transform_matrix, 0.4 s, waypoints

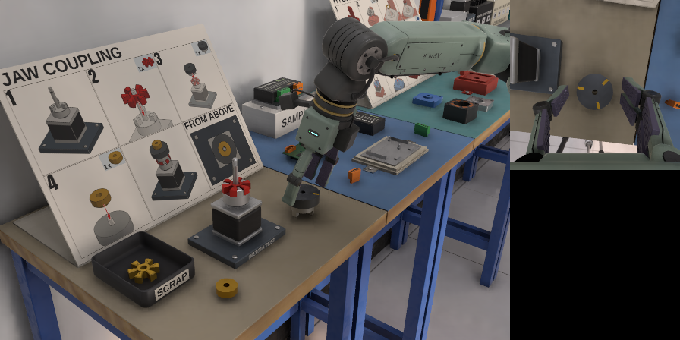R 579 146 904, 26 13 -96, 45 -89 0, 80. Camera -57 602 1322, 78 -44 -45, -50 -87 -1
matrix: 0.856 0.447 0.259 0.579 0.427 -0.894 0.132 0.146 0.291 -0.002 -0.957 0.904; gripper: 0.080

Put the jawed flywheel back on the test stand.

matrix: 0.856 0.447 0.260 0.578 0.427 -0.895 0.132 0.146 0.291 -0.002 -0.957 0.889
